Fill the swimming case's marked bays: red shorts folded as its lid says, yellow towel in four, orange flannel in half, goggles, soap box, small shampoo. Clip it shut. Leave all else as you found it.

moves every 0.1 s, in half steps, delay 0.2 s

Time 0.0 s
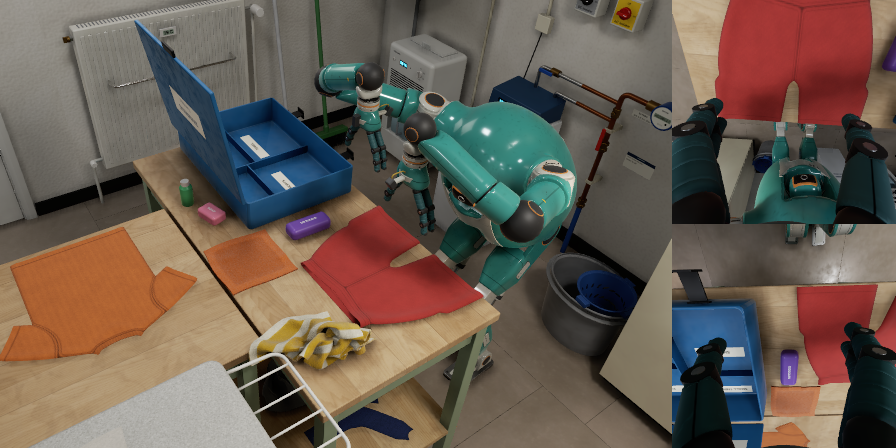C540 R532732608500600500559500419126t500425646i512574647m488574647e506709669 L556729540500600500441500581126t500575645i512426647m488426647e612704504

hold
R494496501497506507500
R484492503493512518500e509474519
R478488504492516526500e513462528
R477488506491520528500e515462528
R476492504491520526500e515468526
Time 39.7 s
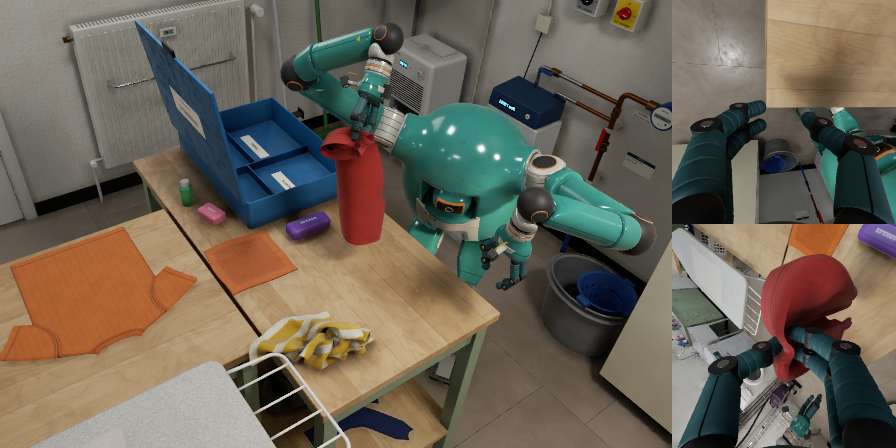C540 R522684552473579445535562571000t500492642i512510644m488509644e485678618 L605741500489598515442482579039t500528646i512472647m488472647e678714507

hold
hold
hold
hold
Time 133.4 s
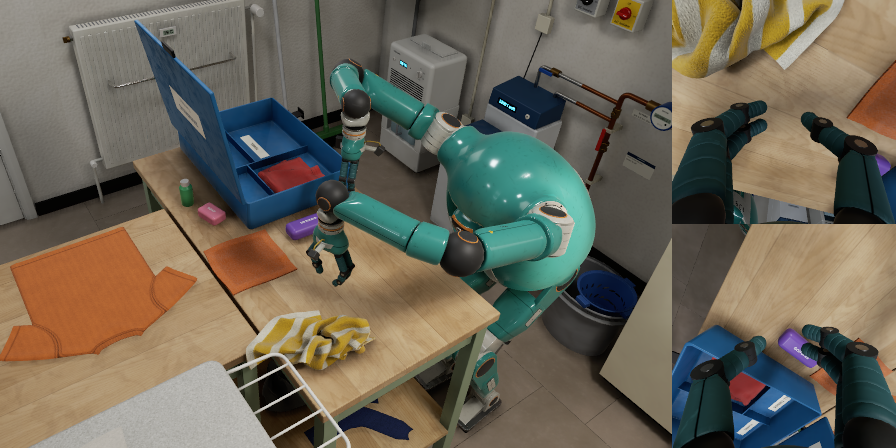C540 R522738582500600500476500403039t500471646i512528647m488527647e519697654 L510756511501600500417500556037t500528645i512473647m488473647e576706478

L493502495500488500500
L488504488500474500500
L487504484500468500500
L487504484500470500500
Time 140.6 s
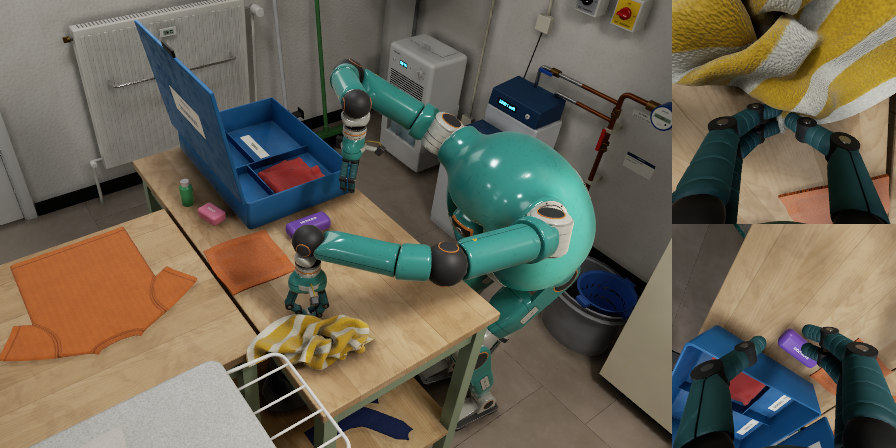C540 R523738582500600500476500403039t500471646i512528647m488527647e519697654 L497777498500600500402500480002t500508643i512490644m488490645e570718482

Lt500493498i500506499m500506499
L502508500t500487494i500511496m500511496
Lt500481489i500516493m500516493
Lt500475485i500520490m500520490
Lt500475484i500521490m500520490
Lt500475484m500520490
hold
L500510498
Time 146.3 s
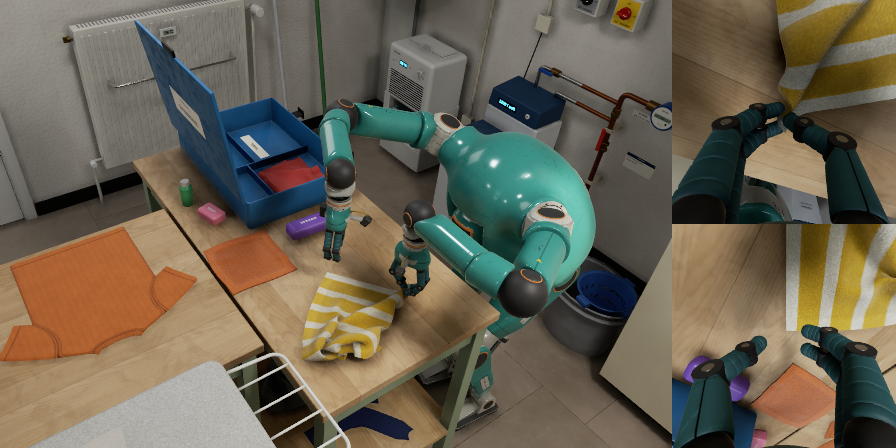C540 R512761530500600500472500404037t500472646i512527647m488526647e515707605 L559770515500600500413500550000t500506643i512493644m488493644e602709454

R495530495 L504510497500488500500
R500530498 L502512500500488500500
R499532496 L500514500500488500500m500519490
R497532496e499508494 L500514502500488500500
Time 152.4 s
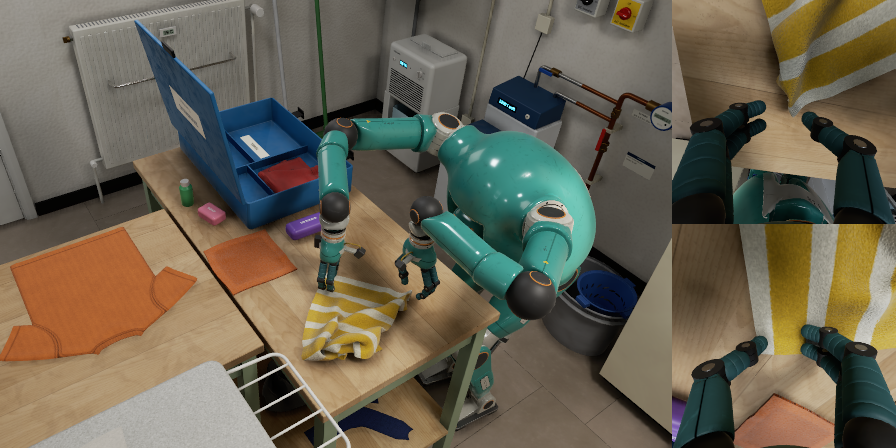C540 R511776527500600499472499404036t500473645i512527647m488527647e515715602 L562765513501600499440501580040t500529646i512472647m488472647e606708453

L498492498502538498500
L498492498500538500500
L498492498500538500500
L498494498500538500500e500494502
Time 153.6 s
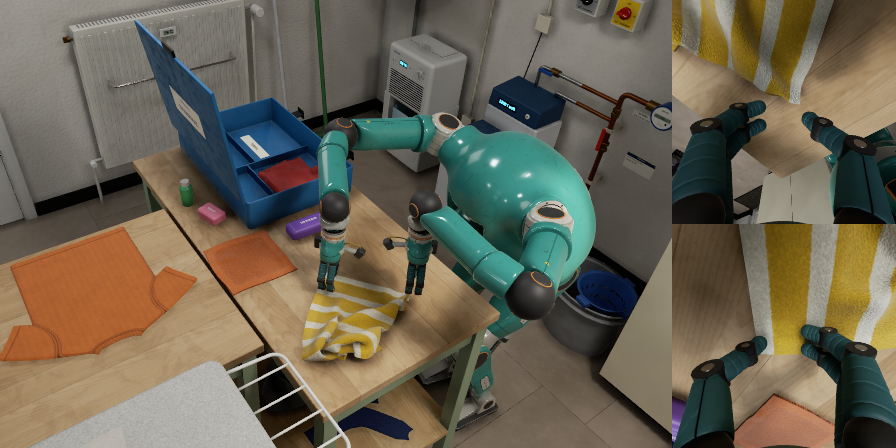C540 R511776527500600499472499404037t500472646i512526647m488527646e515715602 L561760512501600500519500598040t500529646i512472647m488472647e605709453

hold
Ri500501500 L500500500
hold
L496506501
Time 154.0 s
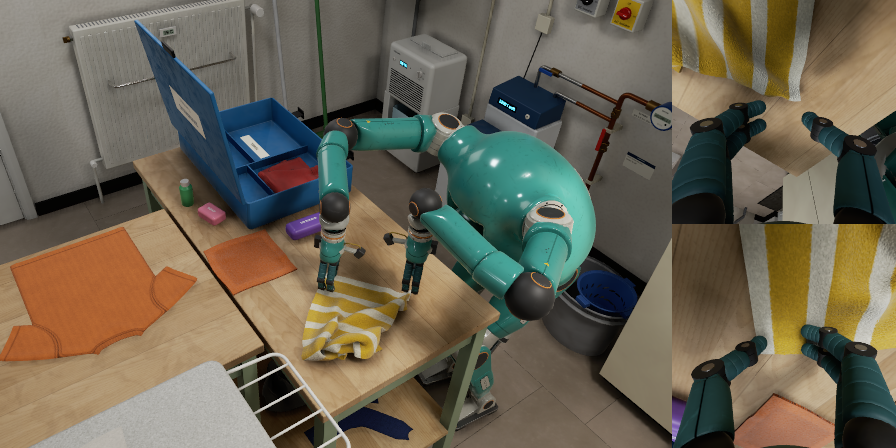C540 R511776527500600499472499404037t500472646i512527646m488527647e515715602 L561760512501600500529500596040t500529646i512472647m488472647e605709453

L488516502
Rm500501500 L482526503i500501500m500501500
L480528504
L482528503t500499500
Ri500501501 L485528505
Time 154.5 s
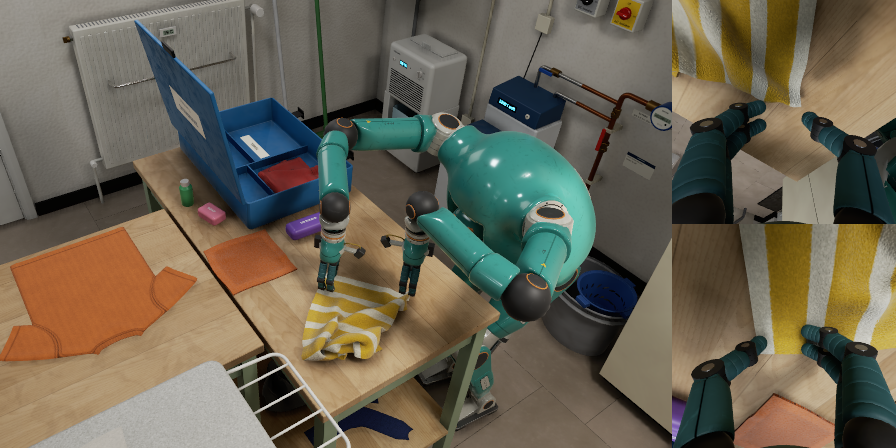C540 R511776527500600499472499404037t500472646i512527646m488527647e515715602 L558764512501600500529500596039t500529646i512472647m488473647e602712453

L489528504e491506504
L496530501
Rm500500501 L500532500
Rt500499500 L500532500
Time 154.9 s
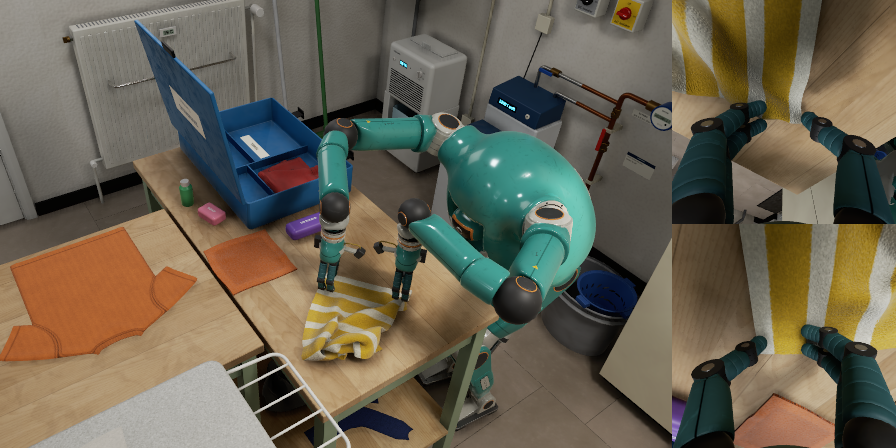C540 R511776527500600499472499404037t500472646i512527647m488527646e515715602 L556770513501600499529500596038t500528646i512473647m488473647e600714454

L498524498
L500512498
Lt500500499
hold
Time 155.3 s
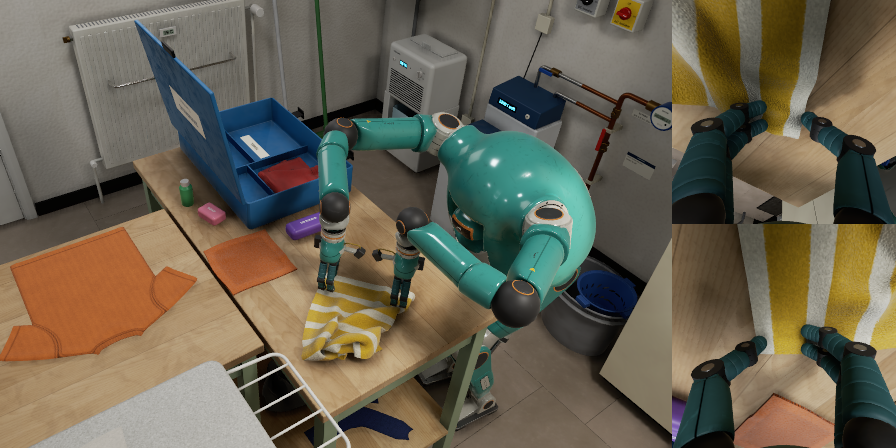C540 R511776527500600499472499404037t500472646i512527647m488527647e515715602 L555775513501600499528500596037t500528646i512473647m488474646e600717454

hold
L500502500
L500504500
Ri500502500 L500506500
L500506500
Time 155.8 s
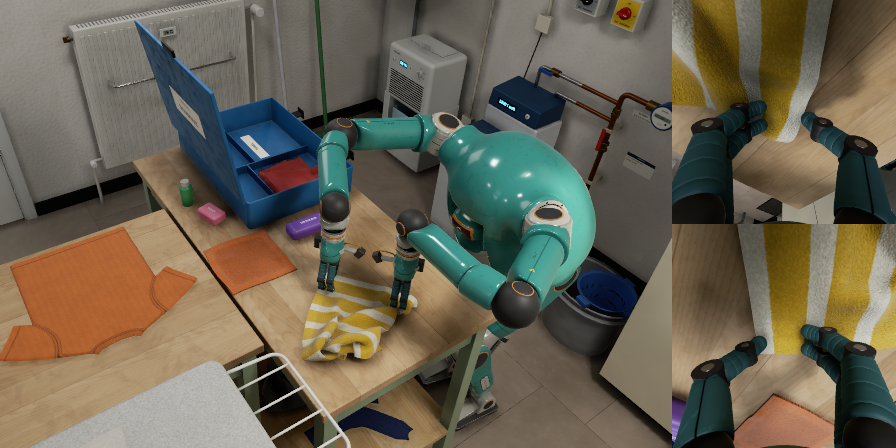C540 R511776527500600499472499404037t500472646i512526647m488527647e515715602 L556776513501600499528500596038t500528645i512473647m488474647e600717453

R500508502m500500499 L500508500
hold
Ri500501500 Li500501500
hold
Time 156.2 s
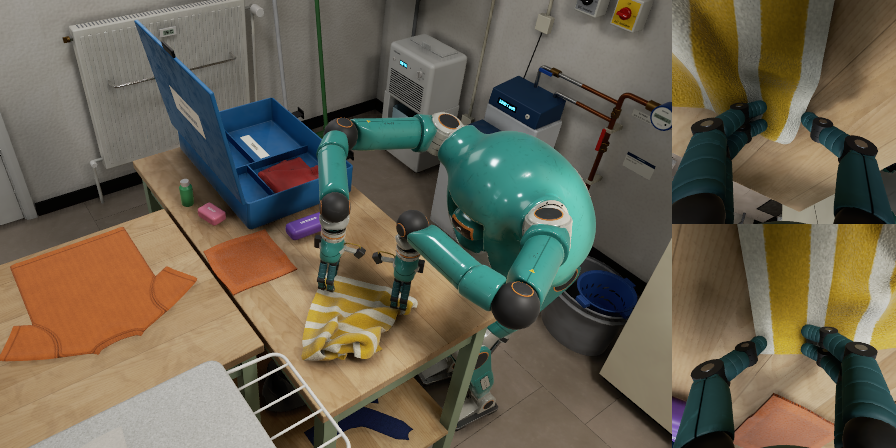C540 R511777527500600499472499404037t500472645i512527646m488527646e514715602 L556776513501600499528501596037t500528645i512473647m488474646e600717453

hold
Rm500500501
R500508500
Rm500499501 L500506500
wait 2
L500498498502506500500
L501496494502514500500
L502500489502520500500
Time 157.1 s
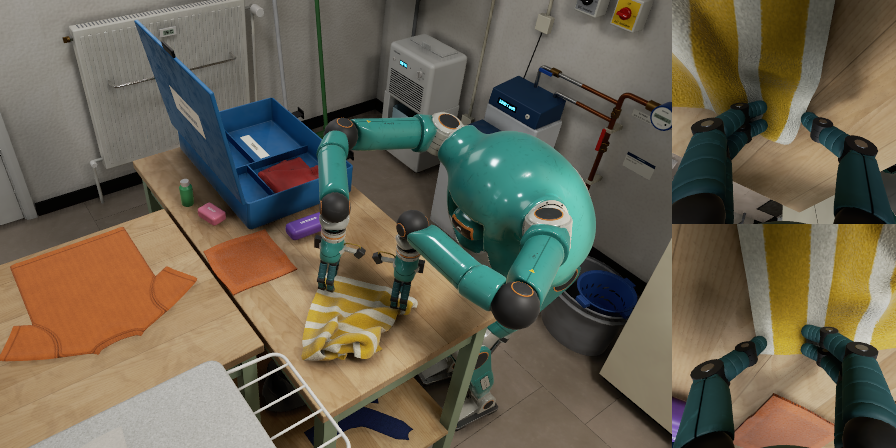C540 R511776527499600499472499404038t500472645i512527646m488527647e515715602 L556776512501600499530501595037t500528645i512474647m488474646e600717453

L501502486502524500500
Ri500500501 L500502490502516500500m500499500
Li500499500
hold
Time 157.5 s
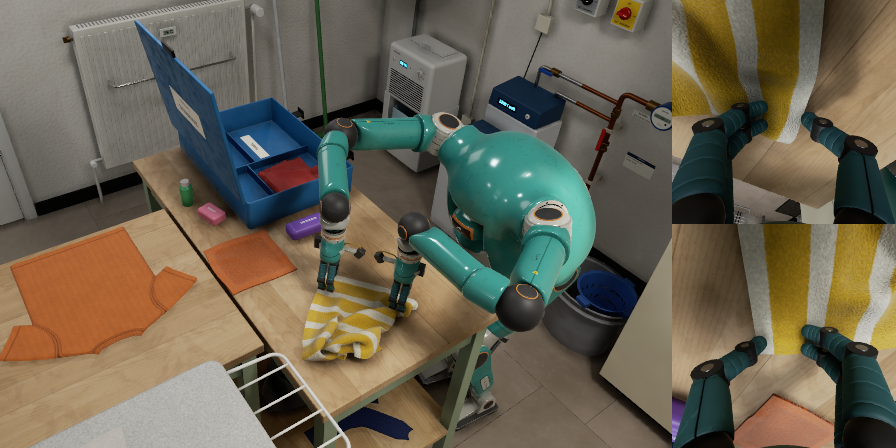C540 R511776527499600499472499404037t500472645i512527646m488527647e515715602 L556776510501600500543500590037t500528645i512474647m488474647e603718452

hold
L500502498
L500504498
L500506500m500498501
L500506500
Ri500501500 L500506500i500499500
Rm500500499
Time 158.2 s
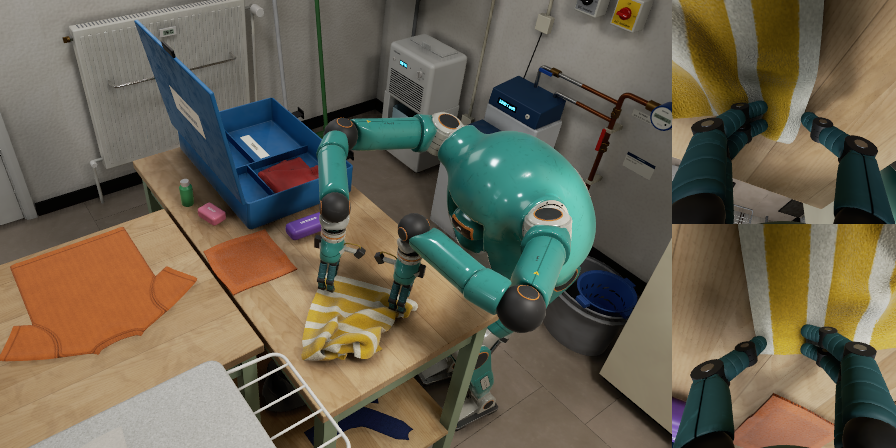C540 R511776527499600499472499404037t500472645i512527647m488526647e515715602 L556776510500600500543500590037t500528645i512474646m488474646e603718452

L500508500
hold
hold
Rt500500501m500500501
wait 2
Li500499501
Rt500504499i500498500m500498500 Lt500497500i500502500m500502500
Rt500510497i500493498m500493498 Lt500489497i500508498m500509498
Rt500515495i500489497m500489497 Lt500481494i500514496m500515496
Rt500513496i500490498m500490498 Lt500483494i500514496m500515496
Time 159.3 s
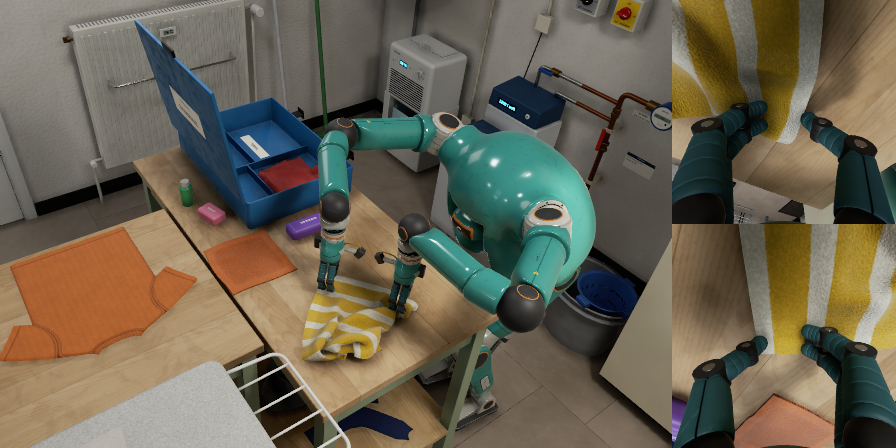C540 R511777527500600499472499404032t500476645i512525646m488525646e515715602 L556777510500600500543500590031t500524645i512476646m488476646e603718452

R500508502t500513496i500489498m500489498 Lt500487496i500512497m500512497
Rt500507499i500493499m500493499 Lt500496500i500506500m500505500
R500506502t500501501i500497500m500497500 L500506500t500501502i500503501m500501501
Rt500497502i500500501m500500501 Lt500503503i500501502m500499502
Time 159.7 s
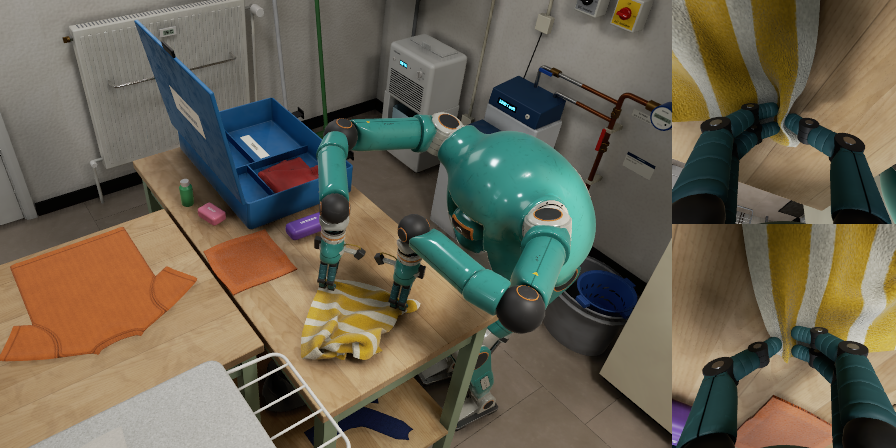C540 R511777527500600499472499404004t500492640i512513644m488513643e514715602 L556777510501600500543500590004t500509640i512487643m488489643e603718452

R500508502t500496503i500501502m500501502 L500506500t500504502i500500501m500498502
Rt500496503i500502502m500502502 Lt500503502i500499501
Lt500502502
Rt500496502 L500508500t500502501i500498501m500497502
Rm500503502 Lt500502501
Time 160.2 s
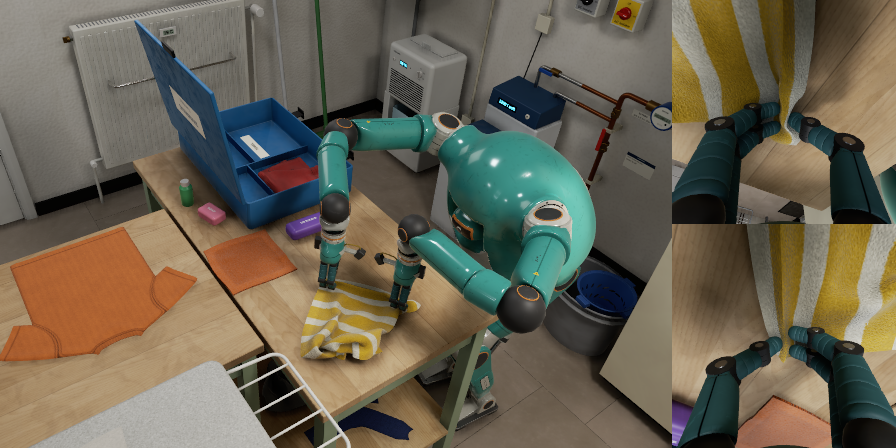C540 R511777527499600499472499404006t500490643i512513645m488513644e514715602 L556777510500600500543500590008t500514643i512488645m488489644e603718452

Rt500494502i500504502m500504502 Lt500503501i500496502m500494502
Rt500491502i500506502m500506502 Lt500505501i500494502m500492502
Rt500491502i500506502 L500506500t500505501i500493502
Rt500491502i500507502m500507502 Li500493502m500491503
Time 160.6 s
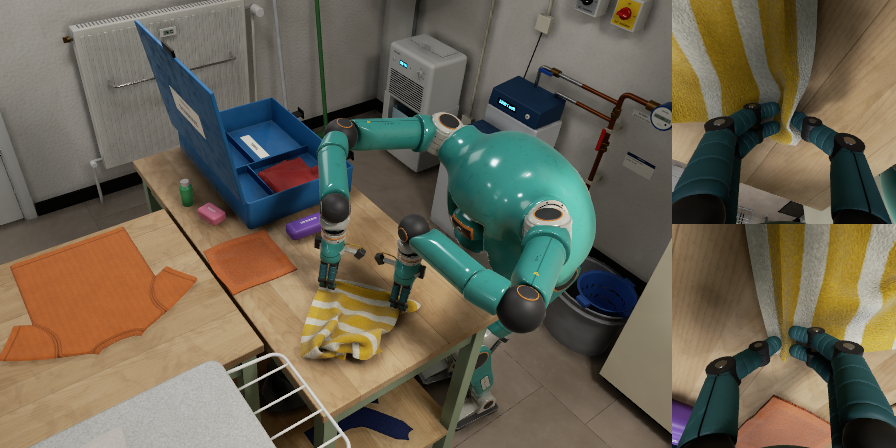C540 R511777527499600499472499404010t500487643i512514645m488514645e514715602 L556777510500600500543500590013t500517645i512487645m488488644e603718452

R498510500t500492502i500507502m500507502 Li500492502m500491503
Rt500499501i500501501m500501501 Lt500497499i500498501m500497502
Rt500505500i500497500m500497500 Lt500493498i500502500m500500501
R500510500t500510497i500492498m500493498 Lt500489496i500506499m500504499
Rt500513495i500491497m500491497 Lt500490496i500506498m500505499
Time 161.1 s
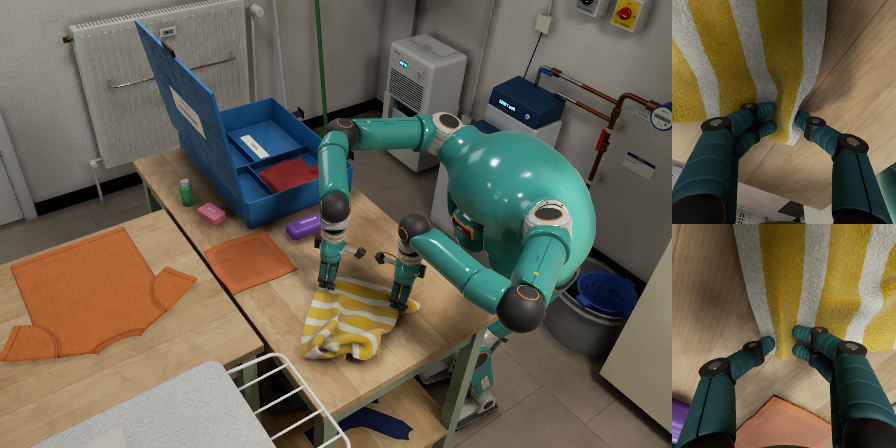C540 R511777527500600499472499404017t500482644i512516646m488516646e515715602 L556777511500600500543500590017t500519645i512484645m488485645e603718452

R500508502t500513494i500489496m500489496 Lt500488495i500510497m500509498
Rt500508497i500493498m500493498 Lt500490496i500509497m500508498
R498506502t500512494i500489496m500489496 L500506500t500484492i500515494m500513495
R498508502t500513494 L500508500t500483491i500515494m500514494
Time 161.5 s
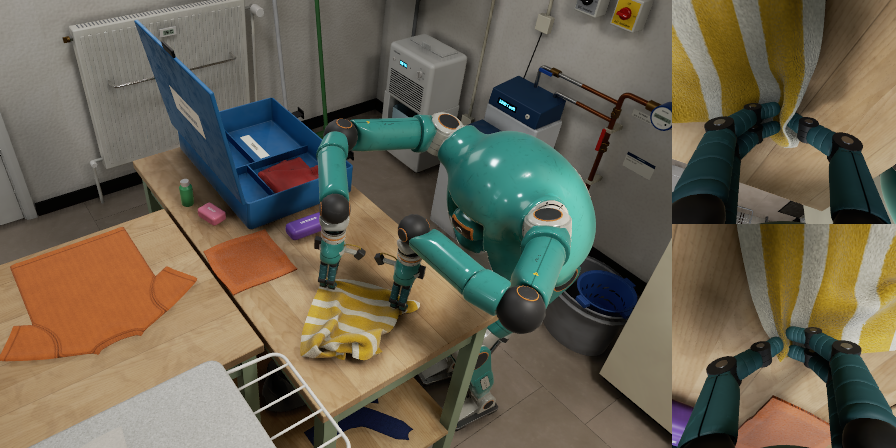C540 R511777527500600499472499404000t500492641i512509644m488509644e514715602 L556777510500600500543500590003t500509642i512489644m488490644e603718452

Lt500484492m500513495
R500508502t500511495i500491497m500490497 Lt500485493i500514495
Rm500491497 Li500513495m500512496
R498510502t500510496i500492497 Lt500486493m500511496
Rt500517491i500486494m500485494 L500506502t500479488i500519491m500517492
Rt500518490i500485493 Lt500478487i500520491m500518492
Rt500522487i500482491m500481491 Lt500477486i500521490m500519491
Rt500523486i500481491m500480491 L500508500
R500508502 Lt500477486m500520491
hold
R498510502i500481490m500480490 L500506500
Rt500523485 Li500522490
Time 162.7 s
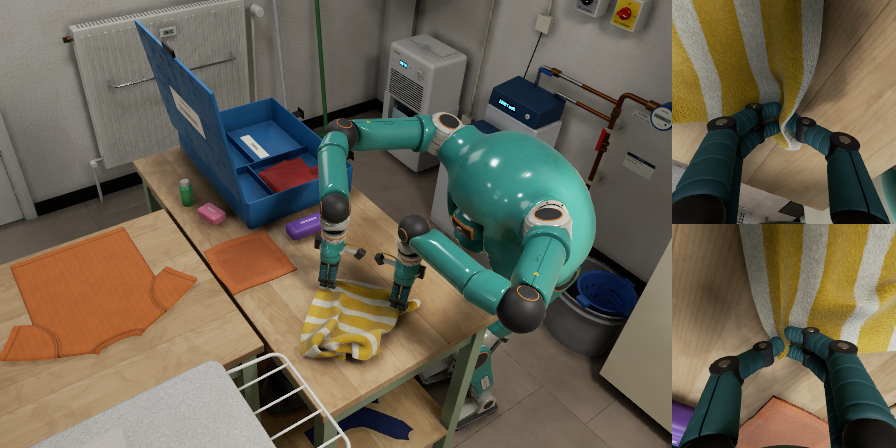C540 R511777527500600499472499404000t500493642i512508644m488508644e514715602 L556777510500600500543500590001t500508642i512489645m488491644e603718452

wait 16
R498488502502504500500 L500486498500498500500
R498466500504508499500 L499466494500496500500
R496452499502510500500 L497452492500494500500t500476485m500520490
R496450499502508500500 L499450492500494500500
R495450497502508500500 L497450494500494500500
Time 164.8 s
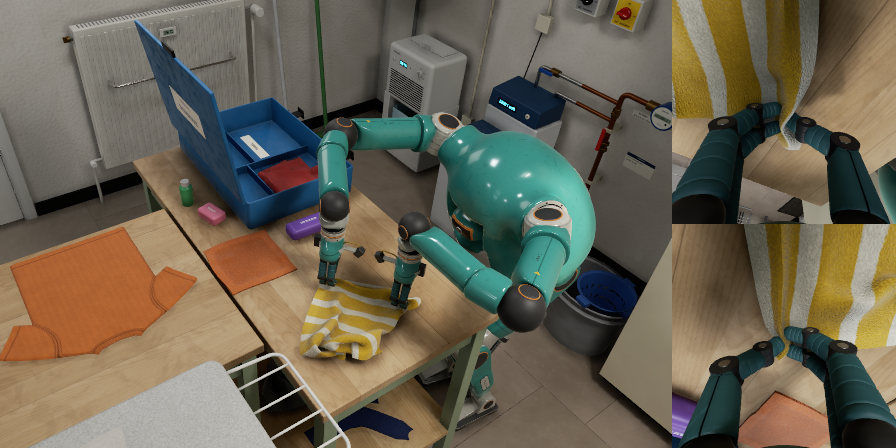C540 R510773527500600500468500405000t500493642i512507644m488508644e515713601 L556772509500600500542500591001t500508642i512489645m488491644e604716452

R497446494500508500500 L495450495500494500500
R497442496498510500500 L492444489498500500500
R496436501494512503500e507462507 L489438486494508503500
R496436503494514503500e508462511 L487436484492514503500
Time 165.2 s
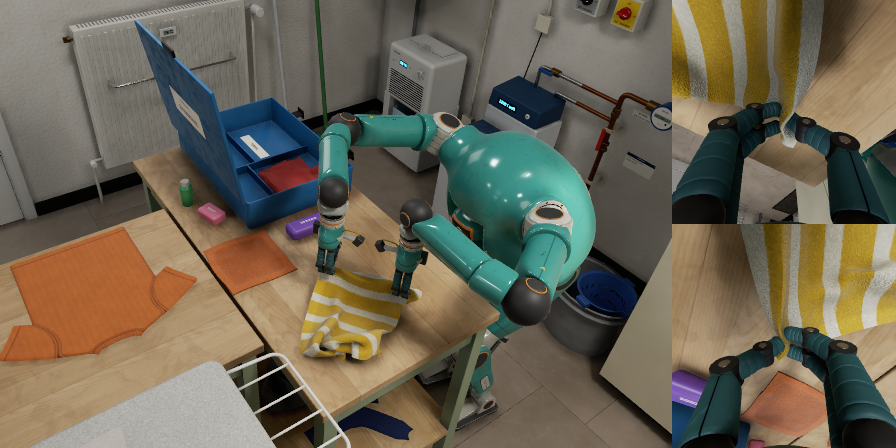C540 R510761526500600500462500407000t500493642i512507644m488508644e517708600 L555761508500600500538500592001t500508642i512489645m488491644e604711453

R498436502494514503500e508466513 L484436480492514503500
R498436500494514503500e510468508 L484436479494512503500
R498434498492512503500 L486434478494512503500e502468510
R498436500492512503500 L489436482492514503500e506456513
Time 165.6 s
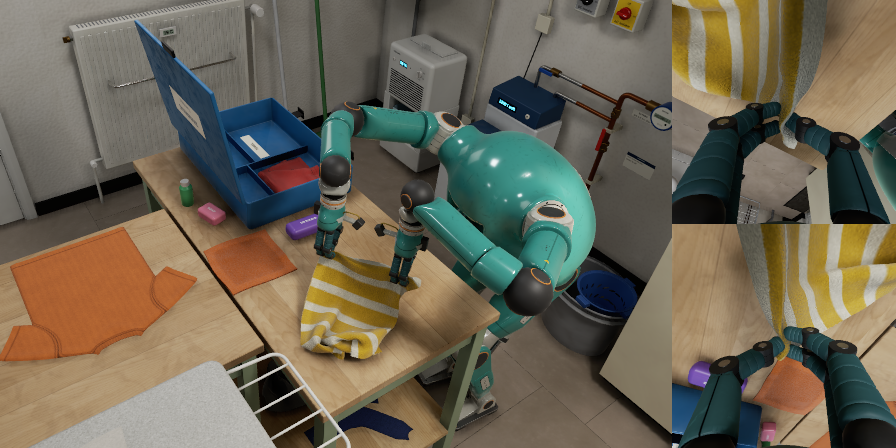C540 R509747526497600496453495412000t500493642i512507644m488508644e519700602 L552747504497600495546506588001t500508642i512489645m488491644e604705454

R496436503495514505500t500523486 L491436485492514503500e511446516
R498436502495514505500 L492436487492514503500e511450516
R502436500492512503500 L489438486493512505500e511454516
R505436505491512506500 L492440487491512506500e513458516
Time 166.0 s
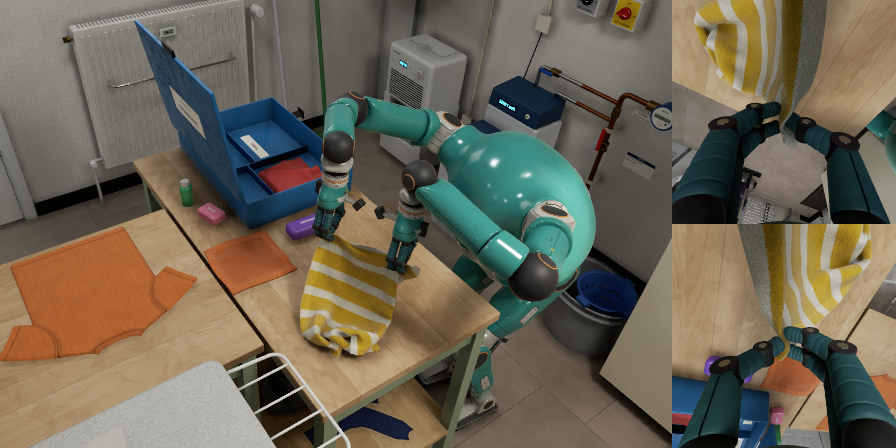C540 R508733526494599492445490417000t500493642i512507644m488508644e521693603 L549733500494599491555511583001t500508642i512489645m488491644e606695457

R508436511491514508500 L496440489489514508500i500523489e511466514
R511436514492514510500 L497438494490514510500e506474511
R512436510490514510500 L497436494490514510500e502476512
R514438510490514510500 L497436496490514510500e503476514
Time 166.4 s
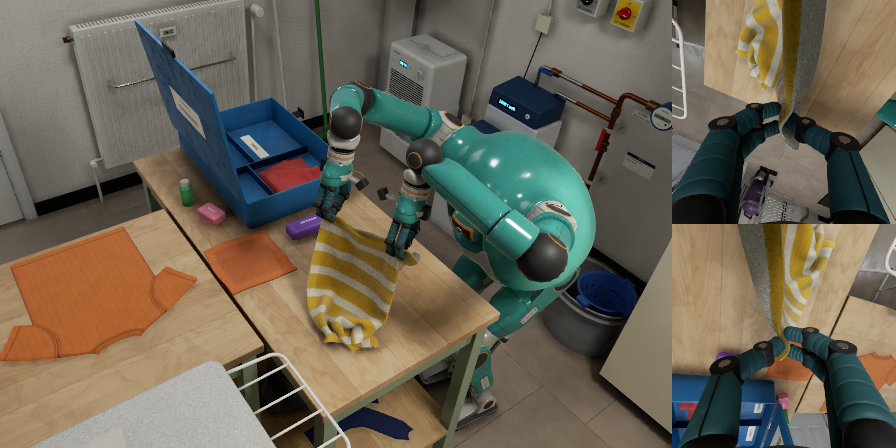C540 R510718528487598486437481425000t500494642i512507644m488508644e524686606 L548718497487598485562520575000t500508642i512489646m488491644e608688460

R516440511490514510500 L497438496490514510500
R514436512490514510500 L499438496490514510500
R512436512490514510500 L501438496487514508500i500523488
R513442514490510510500 L502442502488512510500
